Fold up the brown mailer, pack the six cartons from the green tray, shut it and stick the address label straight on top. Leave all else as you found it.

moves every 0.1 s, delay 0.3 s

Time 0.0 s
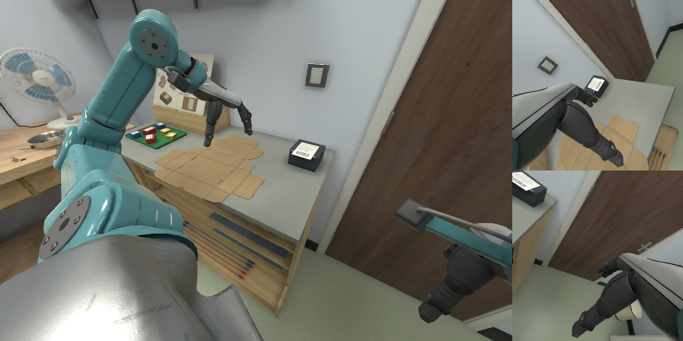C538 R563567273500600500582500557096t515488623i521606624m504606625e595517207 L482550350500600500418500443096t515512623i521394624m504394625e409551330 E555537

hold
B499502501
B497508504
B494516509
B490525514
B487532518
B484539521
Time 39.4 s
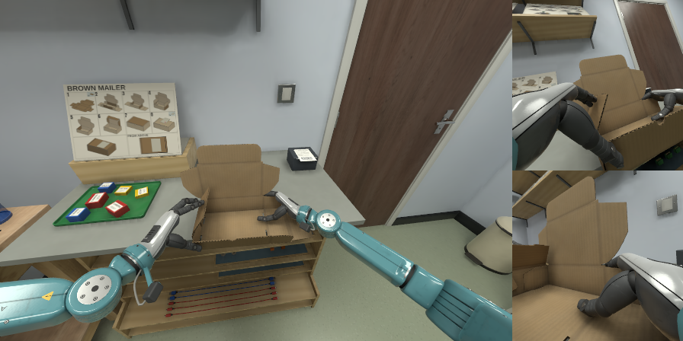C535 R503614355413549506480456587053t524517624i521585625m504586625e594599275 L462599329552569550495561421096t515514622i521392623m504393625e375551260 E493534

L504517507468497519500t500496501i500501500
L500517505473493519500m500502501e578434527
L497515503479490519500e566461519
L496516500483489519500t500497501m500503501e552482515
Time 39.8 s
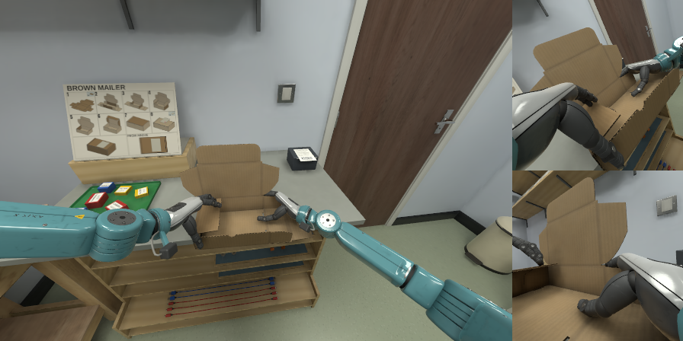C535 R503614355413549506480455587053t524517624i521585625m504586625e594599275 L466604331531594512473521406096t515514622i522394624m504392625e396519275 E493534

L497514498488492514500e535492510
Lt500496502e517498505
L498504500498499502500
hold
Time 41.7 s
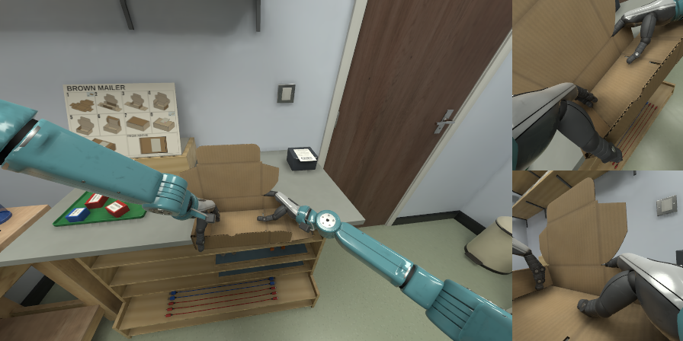C535 R503614355413549506481455587053t524517624i521585625m504586625e594599275 L464611330503599484486484402096t516508623i522394624m504394625e419508282 E493534

hold
Lm500501500
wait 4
Lt500499500m499500500
hold
Lt500499500
hold
hold
hold
L495501496499511501500t499495502i499504501m499506500e483507498
L491501491498523503500i499504502e467514495
L489501489498529504500t499498501i500501501m499503501e462520494
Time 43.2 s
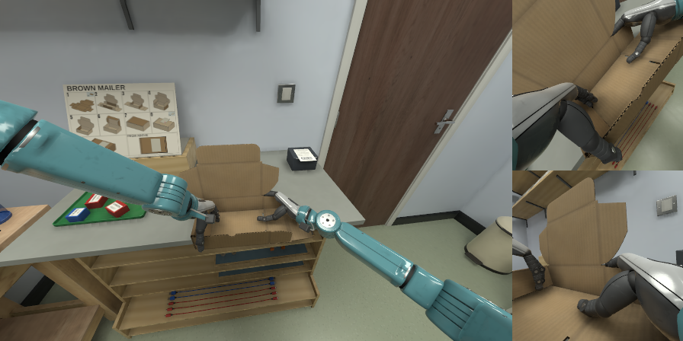C535 R503614355413549506481455587053t524517624i521585625m504586625e594599275 L464611330503599483486484402096t516508623i522394624m504394625e419508282 E493534

L490501492498530503500i500502501m500504501e463525494
L491501496497528503500t500503500m500505501e469528496
L493502502497525503500t501500500m500504500e475530498
L496503511498516502500t500499500i500503500m500505500e487529504
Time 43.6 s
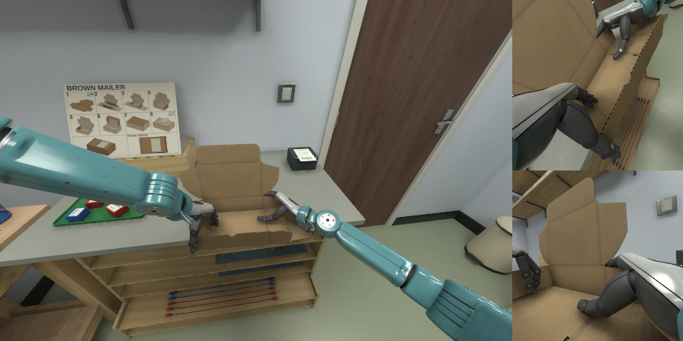C535 R503614355413549506481456587054t524517624i521585625m504586625e594599275 L461611327495598482461482410092t515504625i521396625m504396625e409513280 E493534

L498503519498505502500m500499500e496526506
L500503521500488501500i500499500m499500500e502518507
L501502518501475500500t500496501i500500501m500502500e505506505
L499501512503473499500t500494501i500502501e503501502
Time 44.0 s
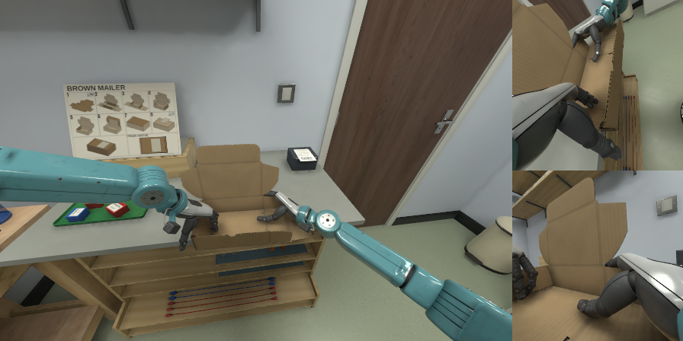C535 R503614355413549506481456587053t524517624i521585625m504586625e594599275 L458612328485597482434477429089t515505625i521401626m504401625e399528281 E493534

L496500508504478500500t501493501i500504501m499503500e500500500
L495499506507481501500t503492501e497500498
L494498506510482501500t506491502i500503501m495504500e496499497
L494498504510483501500t504490501i500503500m496504500e498498498
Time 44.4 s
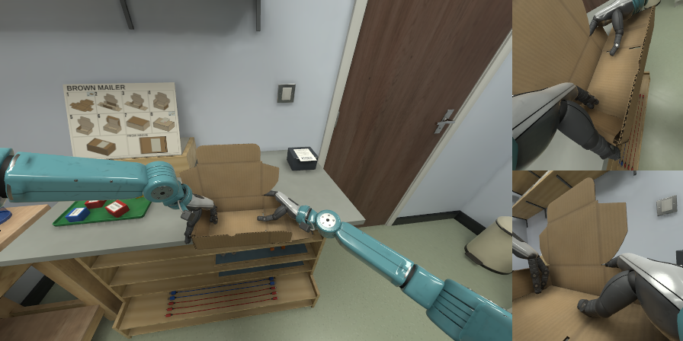C535 R503615355413549506481455587053t524517624i521585625m504586625e593599275 L458612334491598480457478412089t512505624i521401626m508400625e399530282 E493534

L495498502509485502500t503489501i500504500m498504500e500496499
L497499502506490502500t503490501i500503500m498504500
Lt505495502m496503500
Lt506499501i500499499m495502500
